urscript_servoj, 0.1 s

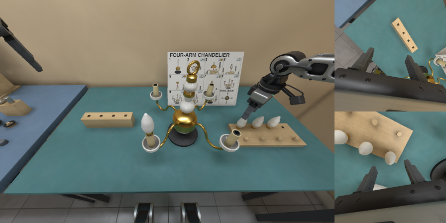R joints 111 62 -122 95 -81 76 -7, 452 -354 129, 0 0 -100, -59 81 0, 65. L joints 134 73 -99 113 -76 110 -101, 365 353 356, 20 8 -98, 64 -77 7, 76. Torso joints 363. Base. Head 0 46. Camera 121 0 478, 70 0 -72, 0 -100 0
servoj([1.9435, 1.0768, -2.1312, 1.6647, -1.4120, 1.3299, -0.1141]) # right
rq_move(104) # right
servoj([2.3418, 1.2806, -1.7221, 1.9642, -1.3319, 1.9210, -1.7562]) # left
rq_move(79) # left
set_torso([0.363])
set_base([0.000, 0.000, 0.0000])
set_head([-0.0014, 0.7998])

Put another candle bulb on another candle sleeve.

servoj([1.9156, 1.0713, -2.1354, 1.6617, -1.4238, 1.3013, -0.1099]) # right
rq_move(134) # right
servoj([2.3416, 1.2798, -1.7222, 1.9635, -1.3319, 1.9209, -1.7562]) # left
set_base([0.000, 0.000, 0.0001])
set_head([0.0007, 0.7969])
